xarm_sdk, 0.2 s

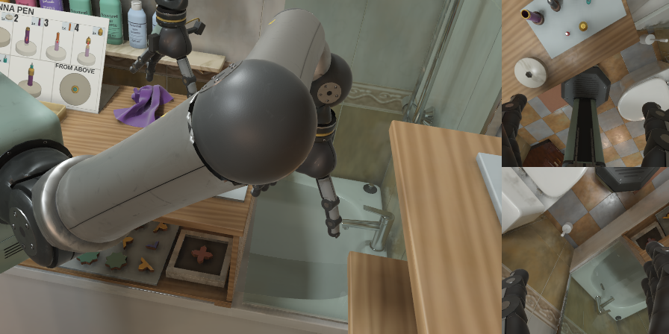R 407 -378 327, 0 0 -100, 0 100 0, 126, tips 0 -75 145, 23 74 147, 0 74 147, -23 74 147. L 484 36 342, 0 0 -100, 0 -100 0, 126, tips 0 76 145, 23 -102 130, 0 -74 147, -23 -102 130. Base. Camera -132 -687 863, 63 49 -61, 67 -74 10
right.set_servo_cartesian([406.5, -378.2, 326.8, 179.9, -0.1, -180.0])
right.set_gripper_position(850)
right.move_thumb(0.0, -75.3, 145.1)
right.move_index(23.0, 73.6, 146.7)
right.move_middle(0.0, 73.6, 146.7)
right.move_ring(-23.0, 73.6, 146.7)
left.set_servo_cartesian([483.5, 36.4, 342.0, -179.9, 0.1, 0.0])
left.set_gripper_position(850)
left.move_thumb(0.0, 75.5, 145.0)
left.move_index(23.0, -102.3, 129.6)
left.move_middle(0.0, -74.1, 146.5)
left.move_ring(-23.0, -102.2, 129.6)
base.move(0.0, 0.0, 0.0)

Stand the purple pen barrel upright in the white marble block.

right.set_servo_cartesian([406.9, -378.6, 326.5, 180.0, -0.1, -180.0])
left.set_servo_cartesian([485.6, 38.4, 338.9, -179.9, 0.1, -0.2])
left.move_thumb(0.0, 74.1, 144.9)
left.move_index(23.0, -102.7, 129.4)
left.move_middle(0.0, -72.6, 146.5)
left.move_ring(-23.0, -102.7, 129.4)
